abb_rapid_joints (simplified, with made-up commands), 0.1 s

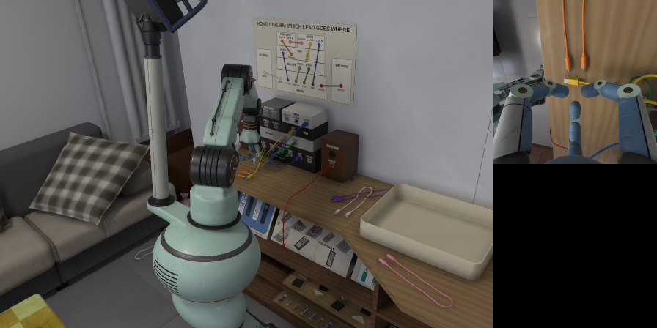R joints -33 51 74 3 55 58, 455 350 84, -16 3 -99, 88 -44 -15, 22, tips 0 -19 133, 17 10 132, -17 10 133. Torso joints 277. Base. Camera -715 -866 923, 61 65 -45, 70 -71 -7
MoveAbsJ [-33.3,51.0,73.6,2.7,55.3,58.2], v10, fine, tool0;
g_MoveTo 22.1;
Set_thumb [0.0,-18.7,132.6];
Set_index [16.6,9.6,132.5];
Set_middle [-16.7,9.8,132.7];
Set_torso [276.8];
Set_base [0.0,0.0,0.0];

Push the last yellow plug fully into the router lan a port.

MoveAbsJ [-32.6,52.5,71.3,3.0,58.7,45.0], v100, fine, tool0;
Set_thumb [0.0,-18.8,132.6];
Set_index [17.0,10.0,132.4];
Set_middle [-16.7,9.9,132.9];
Set_base [-0.1,0.0,0.0];
